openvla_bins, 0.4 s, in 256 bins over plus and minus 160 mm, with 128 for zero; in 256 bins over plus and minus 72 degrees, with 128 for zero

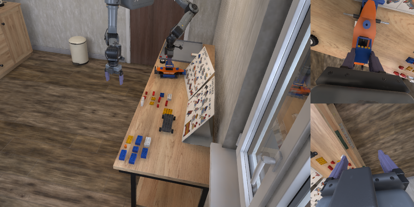R -274 -154 1640, -5 79 62, -92 -28 29, 94. L 118 -349 2065, -5 79 62, 0 62 -79, 41. Base. Camera 1885, 5 -79 -61

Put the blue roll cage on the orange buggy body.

128 128 128 128 128 128 255 128 137 137 128 128 128 82 128 128 128
